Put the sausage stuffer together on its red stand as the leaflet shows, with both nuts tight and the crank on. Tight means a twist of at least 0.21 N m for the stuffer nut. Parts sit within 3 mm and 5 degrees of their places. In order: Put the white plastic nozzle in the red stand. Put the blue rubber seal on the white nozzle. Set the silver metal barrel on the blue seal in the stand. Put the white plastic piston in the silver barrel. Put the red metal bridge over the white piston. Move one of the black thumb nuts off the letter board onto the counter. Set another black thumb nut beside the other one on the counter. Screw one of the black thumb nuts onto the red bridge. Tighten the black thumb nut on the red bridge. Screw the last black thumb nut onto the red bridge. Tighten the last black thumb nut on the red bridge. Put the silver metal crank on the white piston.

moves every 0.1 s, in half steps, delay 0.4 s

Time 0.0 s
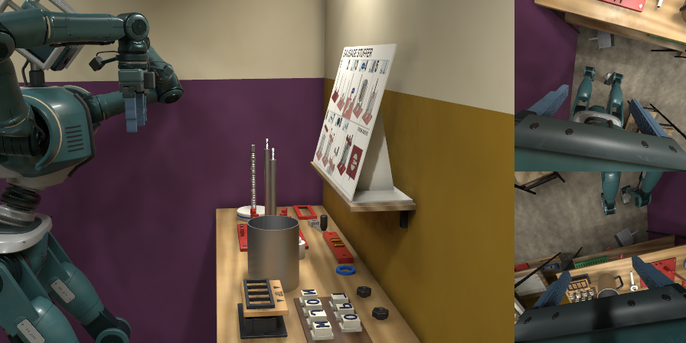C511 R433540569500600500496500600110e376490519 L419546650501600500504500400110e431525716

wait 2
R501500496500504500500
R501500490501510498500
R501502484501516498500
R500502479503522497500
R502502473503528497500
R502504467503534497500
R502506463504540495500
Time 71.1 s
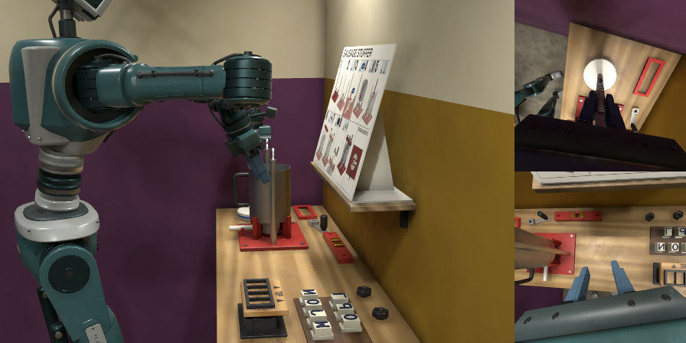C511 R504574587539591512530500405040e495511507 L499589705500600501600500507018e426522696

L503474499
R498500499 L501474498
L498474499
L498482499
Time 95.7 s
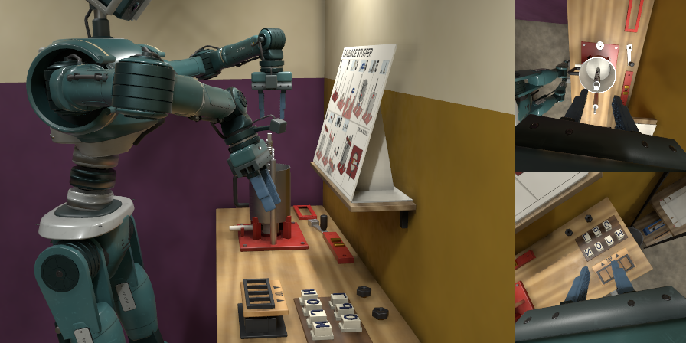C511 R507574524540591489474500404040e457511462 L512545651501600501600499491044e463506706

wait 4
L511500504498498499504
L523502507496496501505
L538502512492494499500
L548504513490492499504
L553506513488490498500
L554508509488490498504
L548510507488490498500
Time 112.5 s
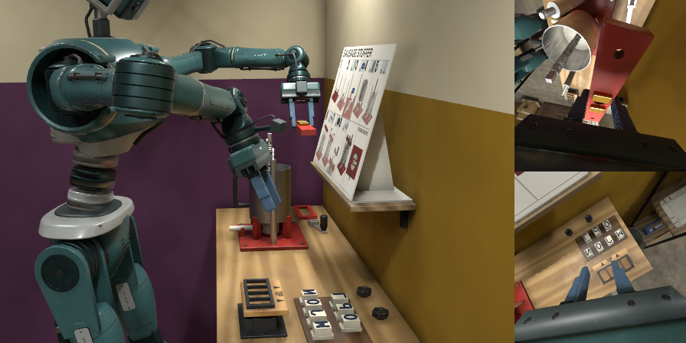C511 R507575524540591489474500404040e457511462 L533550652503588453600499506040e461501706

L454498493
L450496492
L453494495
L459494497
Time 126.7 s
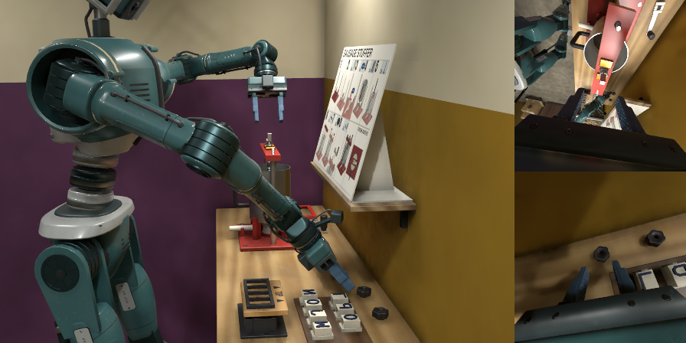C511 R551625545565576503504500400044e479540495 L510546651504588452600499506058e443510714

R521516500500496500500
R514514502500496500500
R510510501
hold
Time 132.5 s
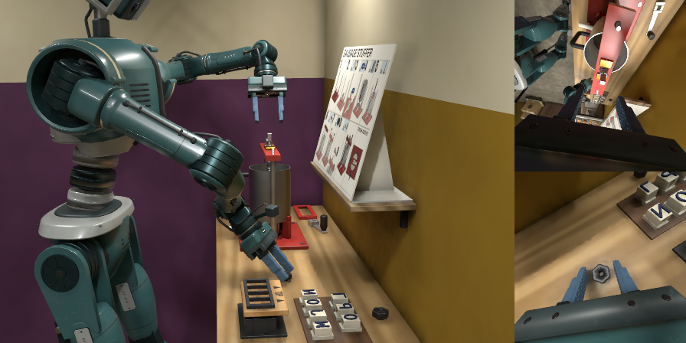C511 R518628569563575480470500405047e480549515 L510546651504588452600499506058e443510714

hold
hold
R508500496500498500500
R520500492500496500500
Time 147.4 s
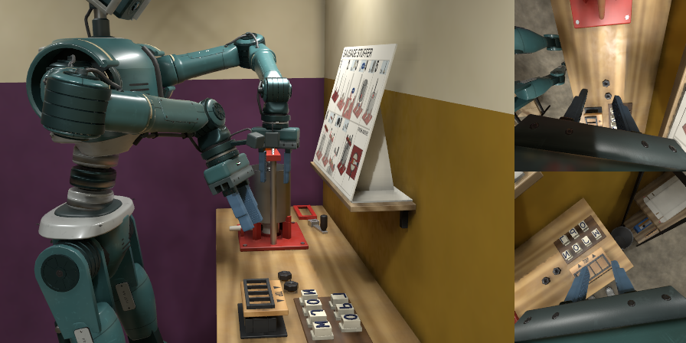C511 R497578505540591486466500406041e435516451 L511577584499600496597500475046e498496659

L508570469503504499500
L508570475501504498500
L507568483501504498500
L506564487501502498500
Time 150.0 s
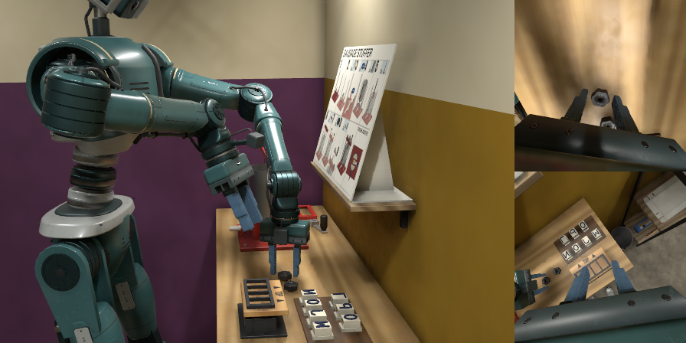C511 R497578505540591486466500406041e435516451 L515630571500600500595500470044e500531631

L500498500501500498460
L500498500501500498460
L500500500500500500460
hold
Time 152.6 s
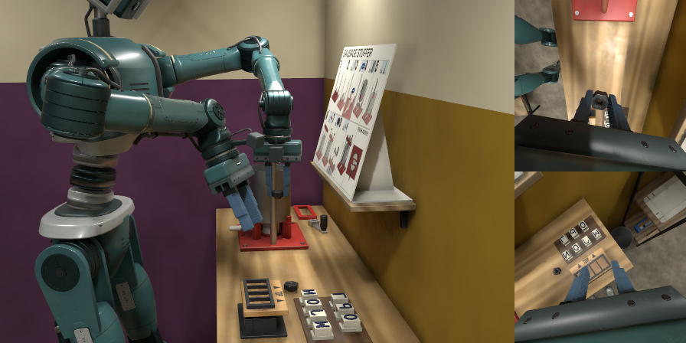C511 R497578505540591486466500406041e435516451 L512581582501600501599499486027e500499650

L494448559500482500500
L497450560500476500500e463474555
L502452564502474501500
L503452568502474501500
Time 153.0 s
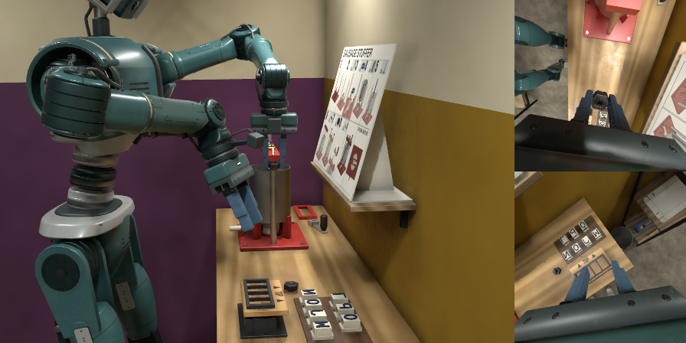C511 R497579505540591486466500406041e435516451 L510565595500600501600500498027e493489667

L504460573500474500500
L505470575500474500500
L504486571501476503500
L501498561502480501500
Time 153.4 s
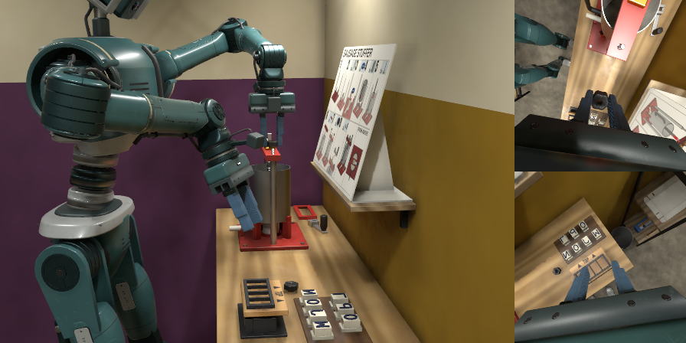C511 R497579505540591486466500406041e435516451 L510554610500600501598500517027e485485680

L502502547502486501500
L501502530500492500500e482502517
L502502513
hold
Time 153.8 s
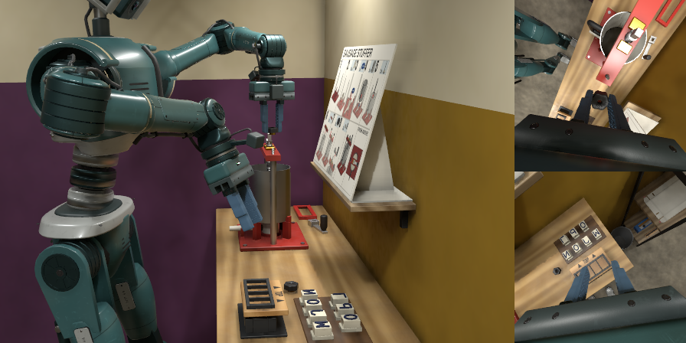C511 R497578505540591486466500406041e435516451 L511550623500600500594500533027e477486689

L500500500502500501500
hold
hold
L503504499
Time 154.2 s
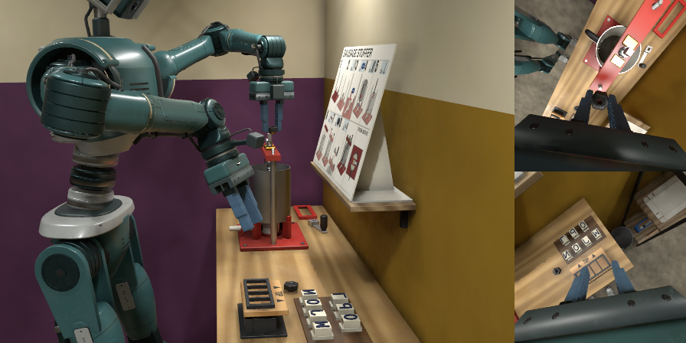C511 R497578505540591486466500406041e435516451 L511550629500600500592500538027e473488694

L503510497
L503516497
L503520499
L503522499
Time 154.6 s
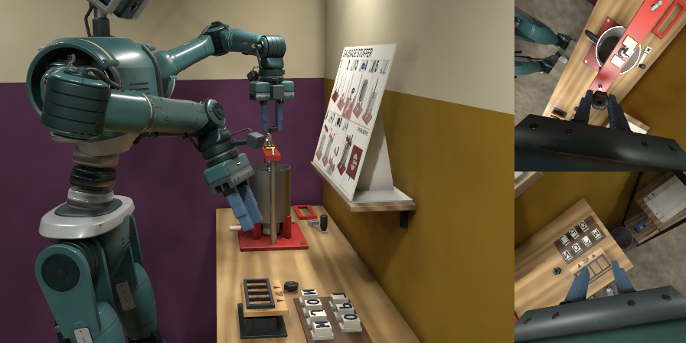C511 R497578505540591486466500406041e435516451 L511550629500600501592500538027e473487694

L501522498
L501520498
L500518500
L500514500
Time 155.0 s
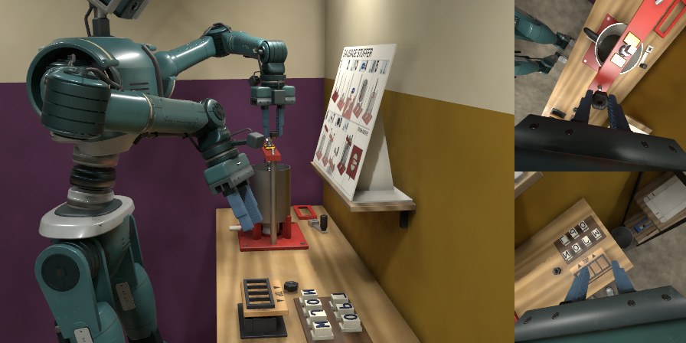C511 R497578505540591486466500406041e435516451 L512554628499600501592500538027e474488693

L501510498
hold
hold
hold
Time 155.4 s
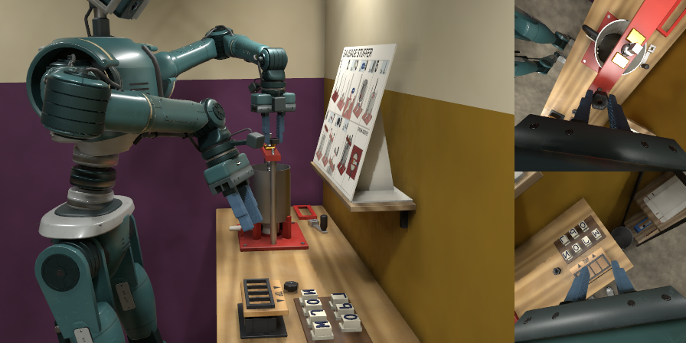C511 R497578505540591486466500406041e435516451 L512558628499600501592500538027e475490693

L500502500
L500504500
L500506500
L500506500
L500506500
L499508502
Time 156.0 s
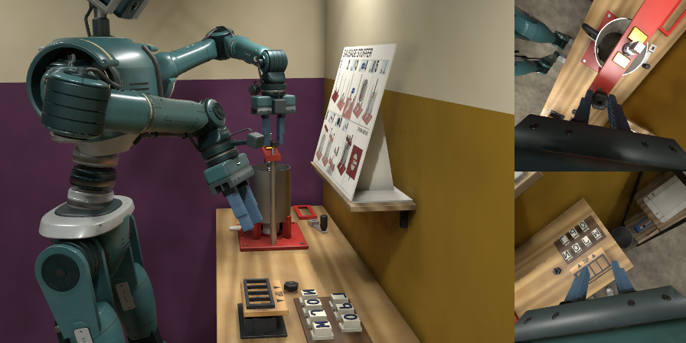C511 R497578505540591486466500406041e435516451 L512560628500600501592500538027e476491693

R500500500
L500506500
L500506500500500500500
hold
L499506502
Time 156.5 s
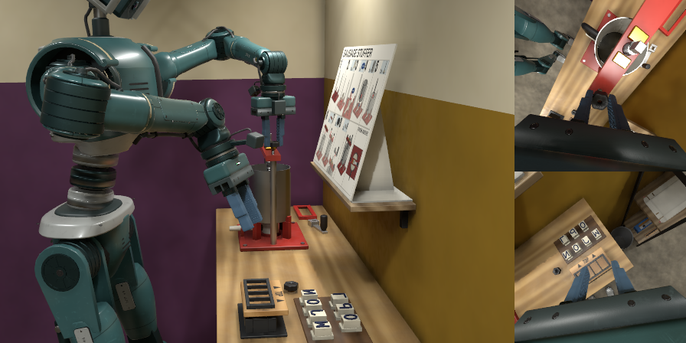C511 R497578505540591486466500406041e435516451 L512560628500600501592500538027e476491693

L497506501
L499506502
L501506503
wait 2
L504506501
hold
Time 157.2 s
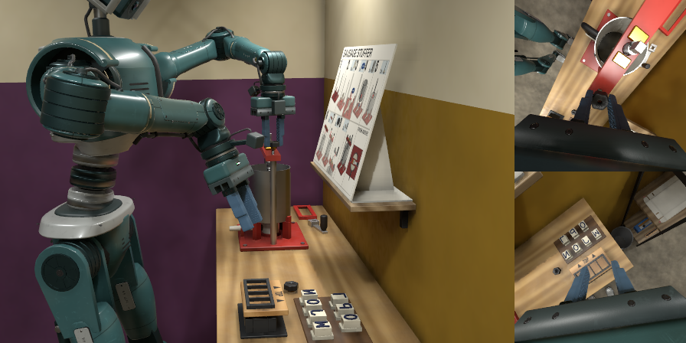C511 R497578505540591486466500406041e435516451 L512560628500600501592499538027e476491693

L503508499
L501506498
hold
L499506496
L497506497
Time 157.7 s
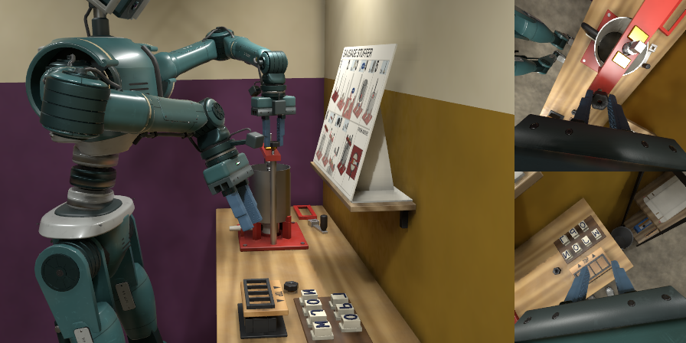C511 R497578505540591486466500406041e435516451 L512560628500600501592500538027e476491693

L496506499
L494506500
L493506502
L494506504
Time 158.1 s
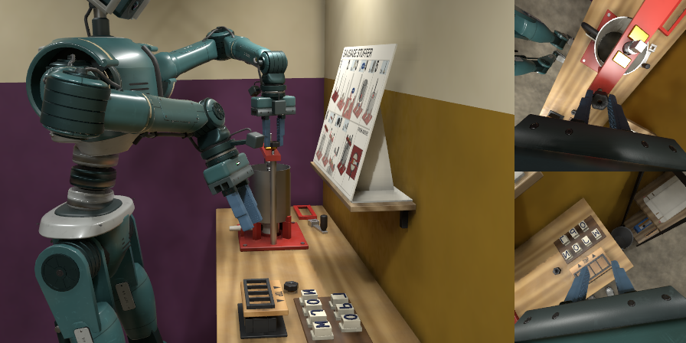C511 R497578505540591486466500406041e435516451 L512560628500600501592499538027e476491693

L498506508
hold
L503506505
L504506506
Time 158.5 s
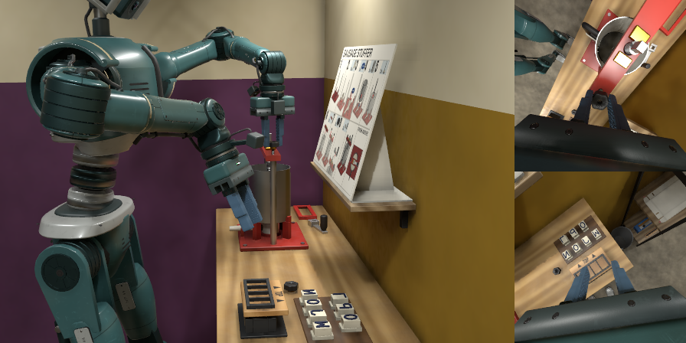C511 R497578505540591486466500406041e435516451 L512560628501600501592499538027e476491693

L505508504
L504506501
L506506500
L507506498
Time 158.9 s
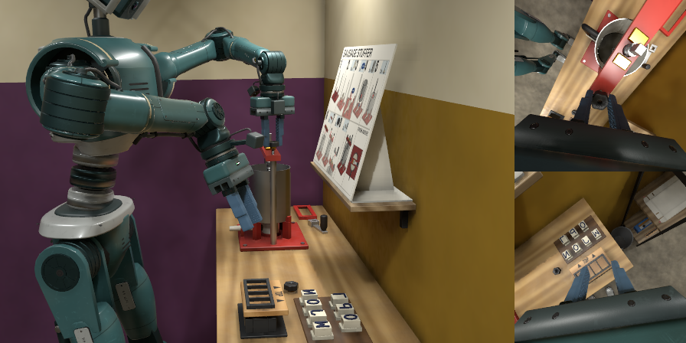C511 R497578505540591486466500406041e435516451 L512560629500600501592500538027e475491694

L505506497
L504506495
hold
L499506496
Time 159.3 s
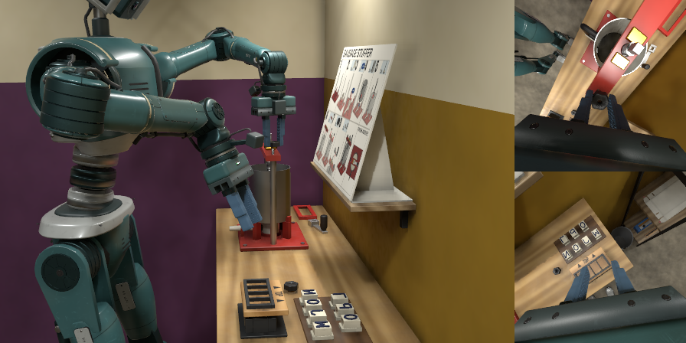C511 R497578505540591486466500406041e435516451 L512560629500600501592500538027e476491693

L499506496
L498506493
L496506494
L495506496
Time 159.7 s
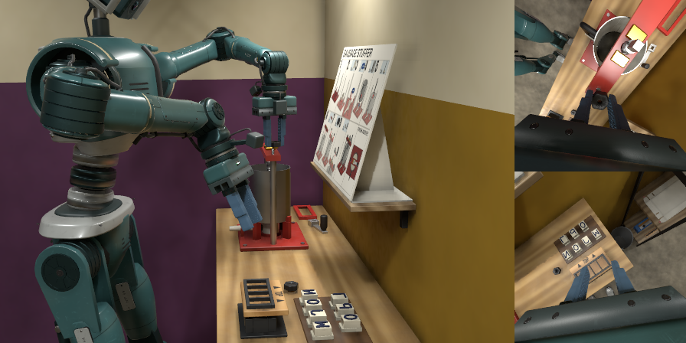C511 R497578505540591486466500406041e435516451 L513560628500600501592499538027e476491692

L494506498
L494506500
L493506502
L493506502
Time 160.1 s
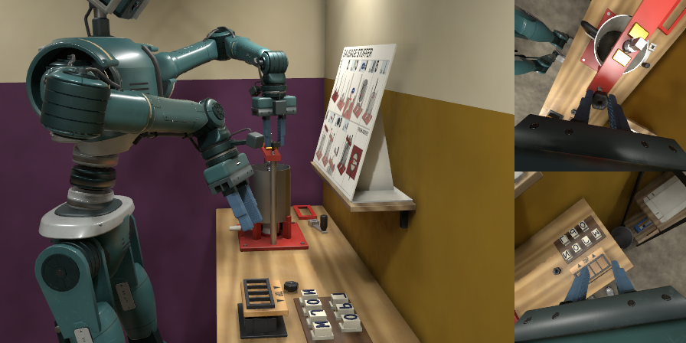C511 R497578505540591486466500406041e435516451 L513560627500600501592499538027e477491692

L493506502
L492506504
L494506504
L496506505
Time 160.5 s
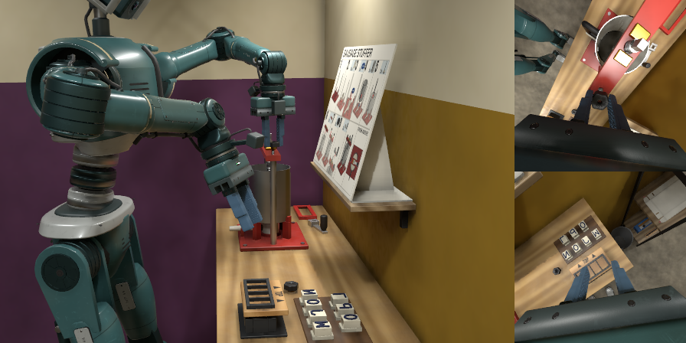C511 R497578505540591486466500406041e435516451 L512560627501600501592499538027e476491693

L498506506
hold
L500506506
L500506506
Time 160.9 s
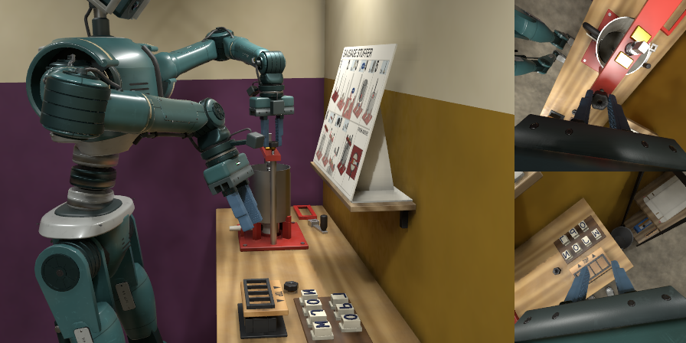C511 R497578505540591486466500406041e435516451 L511560627501600501592499538027e476491693

L502508507
hold
L502506507
L503506505
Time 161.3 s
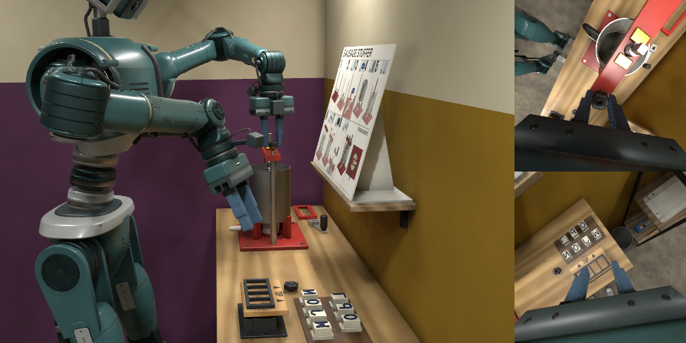C511 R497578505540591486466500406041e435516451 L511560628500600501592499538027e475492694

L505506504
L500502500
L500502500
L500504500
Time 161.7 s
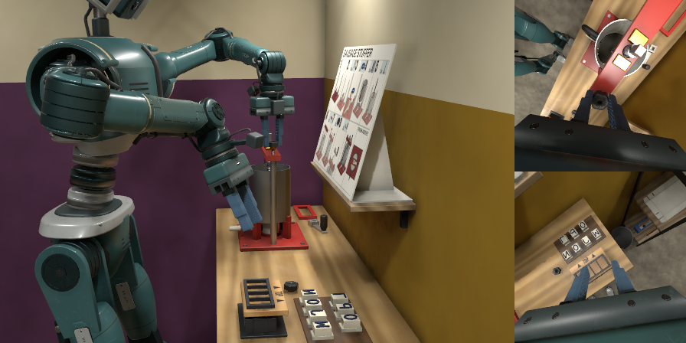C511 R497578505540591486466500406041e435516451 L511561629500600501592500538027e475492694

L498504499
L500506500
L500506500
L500506500
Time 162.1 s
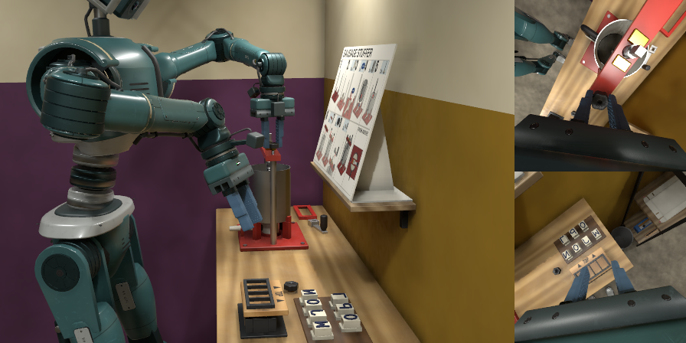C511 R497578505540591486466500406041e435516451 L512561629500600501592500538027e475492694

L500506500
L500506500
L500506500499500502500
L500508500
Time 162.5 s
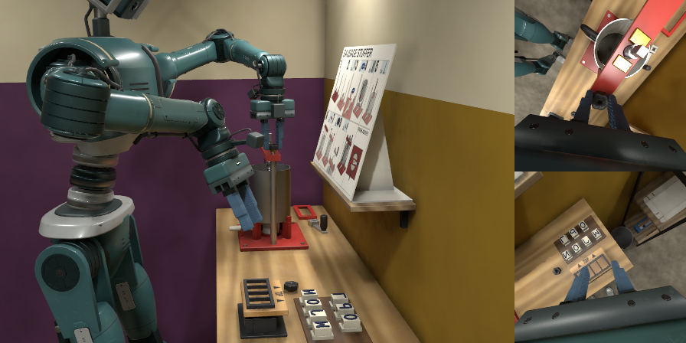C511 R497578505540591486466500406041e435516451 L511563629500600501592500538027e476493694

L500510500
hold
L499508502500500500500
hold
L499506502
L500500500
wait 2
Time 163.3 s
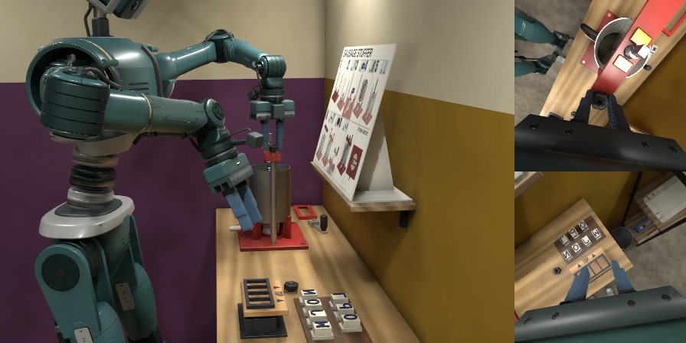C511 R497578505540591486466500406041e435516451 L511563629500600501592500538027e476493694

hold
hold
L500500500500500500506
hold
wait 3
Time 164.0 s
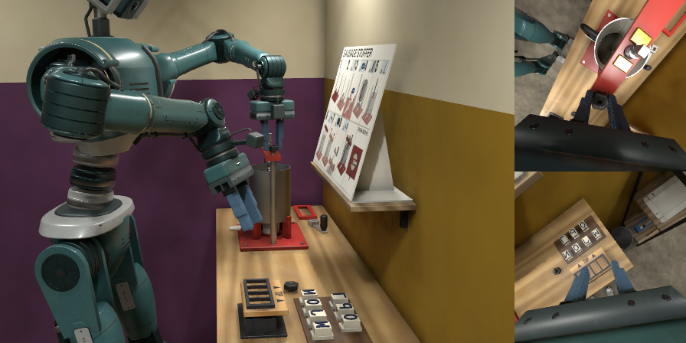C511 R497578505540591486466500406041e435516451 L511563629500600501592500538027e476493694

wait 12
L500500500500504500500
L500500500500516500500
L500500500500526500500
L500500500500530500500
L500500500500530500500
L500500500500530500500
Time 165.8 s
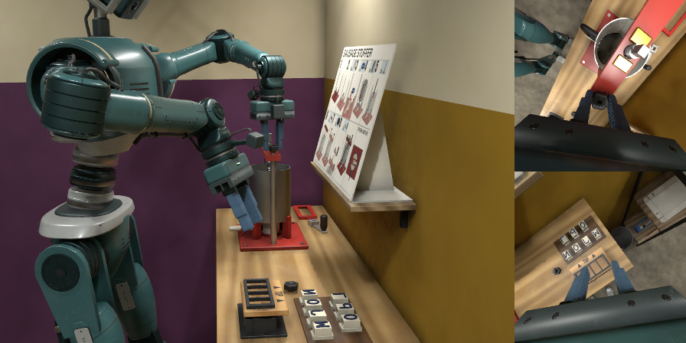C511 R497578505540591486466500406041e435516451 L511563629500600501594500535027e476493694

L500500500500530500500
L498500499500530500500
L498500499500530500500
L498500499500530500500
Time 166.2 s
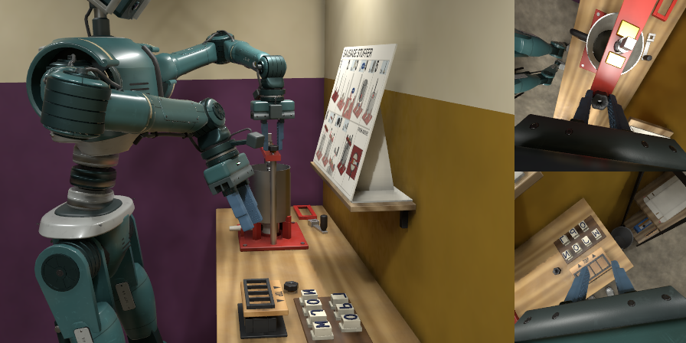C511 R497578505540591486466500406041e435516451 L511563629500600501599500517027e476494694

L500500500500532500506
L500500500500532500500
L498500499500530500500
L500500500500530500500
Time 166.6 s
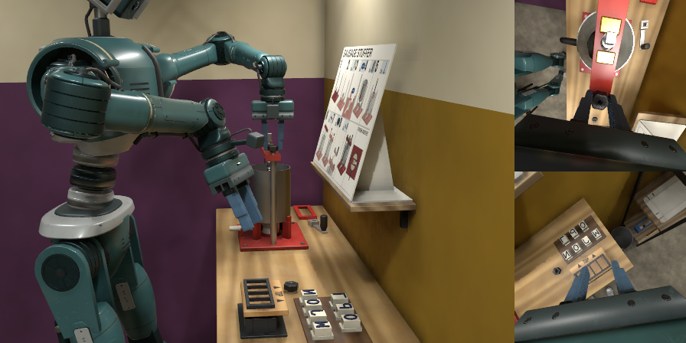C511 R497578505540591486466500406041e435516451 L512563629501600501600499491027e476495694

L500500500500530500500
L500500500500530500500
L500500500500530500500
L500500500500530500500
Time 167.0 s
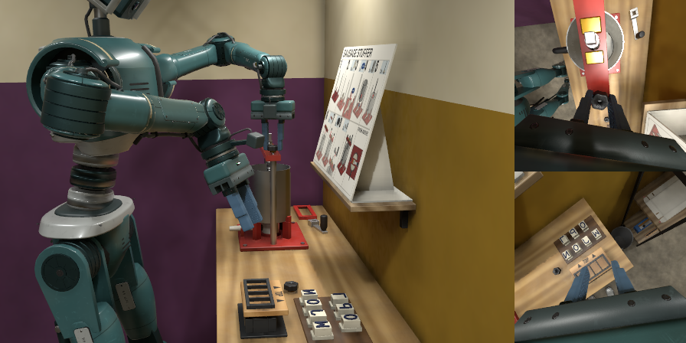C511 R497578505540591486466500406041e435516451 L512563629501600501595500468027e476496694

L500500500500526500500
L498500499500516500500
hold
hold
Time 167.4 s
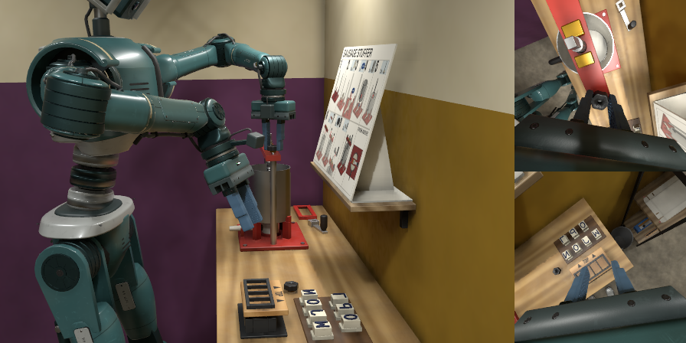C511 R497578505540591486466500406041e435516451 L512563629501600500586500449027e476496695

L497500501500508500500
L500500500500534500500
L500500500500558500500
L500500500500566500500
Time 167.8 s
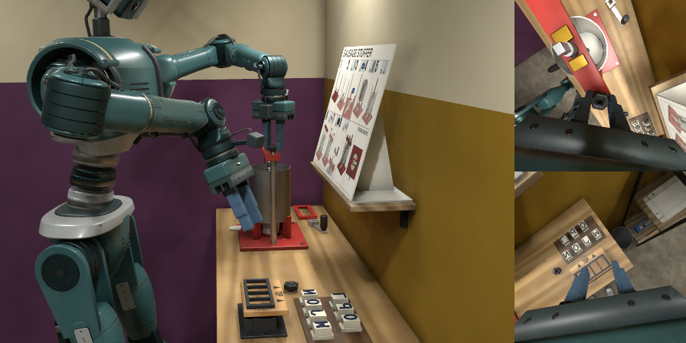C511 R497578505540591486466500406041e435516451 L512563629501600500579500439027e476497695

L498500499500568500500
L498500499500570500500
L498500499500568500500
L498500499500568500500
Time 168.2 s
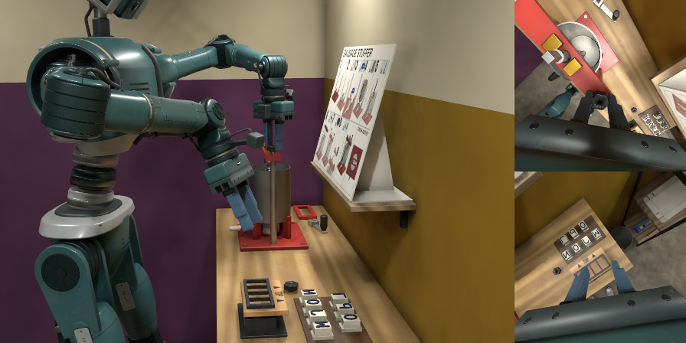C511 R497578505540591486466500406041e435516451 L512563629501600500562499422027e476497695

L498500499500570500500
L498500499500570500500
L498500499500568500500
L498500499500568500500
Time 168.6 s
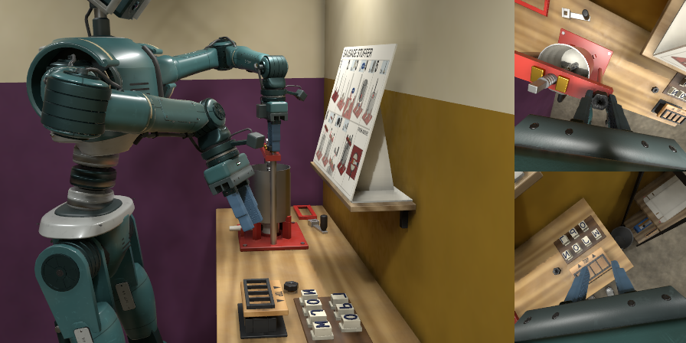C511 R497578505540591486466500406041e435516451 L512563629501600500515499401027e477499695

L498500499500560500500
L498500499500534500500
L497500501500510500500
hold
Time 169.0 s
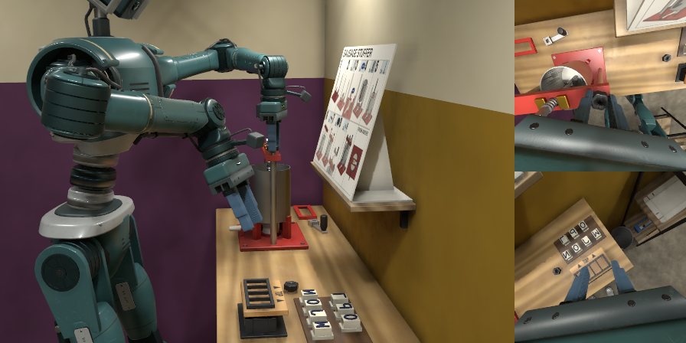C511 R497578505540591486466500406041e435516451 L512563629501600499458500409027e477501695

hold
L500500500500500500515
hold
hold
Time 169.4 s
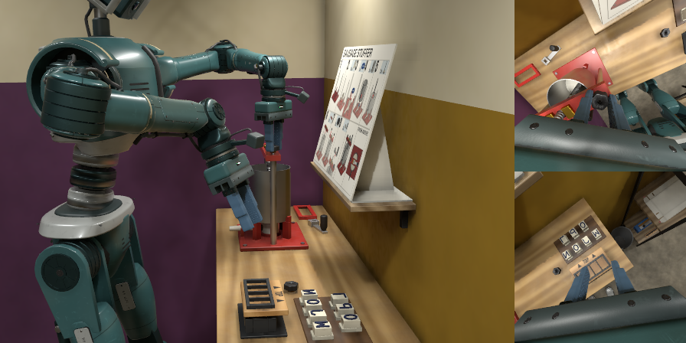C511 R497578505540591486466500406041e435516451 L512563629501600499439500421027e477501695

L500500500
hold
hold
hold
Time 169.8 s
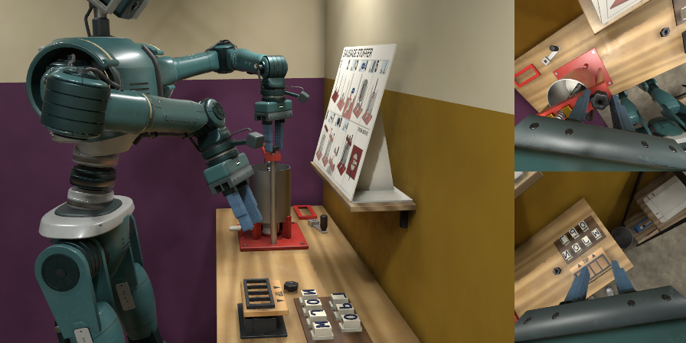C511 R497578505540591486466500406041e435516451 L512563629500600499439500421041e478501695

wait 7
L500500500500492500500
L499500502500470500500
L497500501500448500500
L497500501500440500500
L497500501500440500500
L498500499500440500500
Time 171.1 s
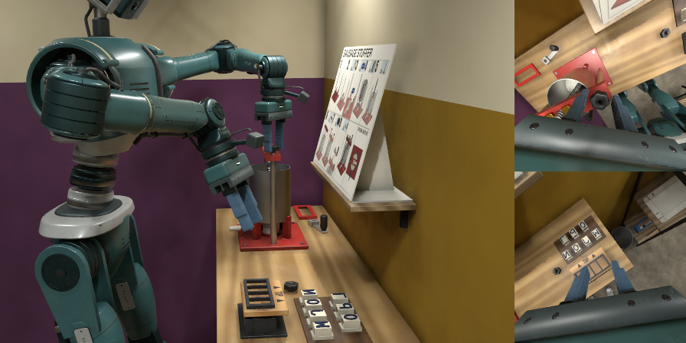C511 R497578505540591486466500406041e435516451 L512563629501600499441500419042e477501695

L500500500500438500500
L500500500500438500500
L500500500500440500500
L500500500500440500500
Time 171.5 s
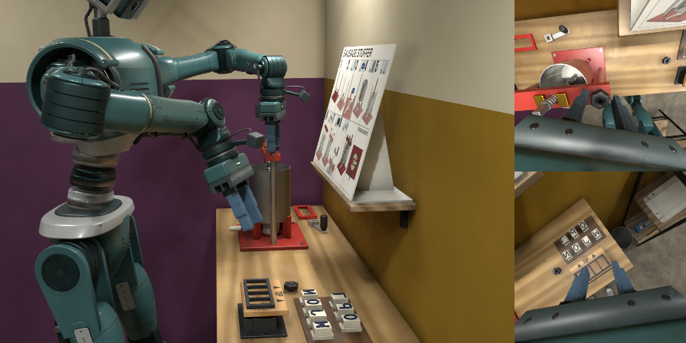C511 R497578505540591486466500406041e435516451 L511563629501600499479500402042e477501695

L500500500500438500500
L499500502500438500500
L499500502500440500500
L500500500500440500500
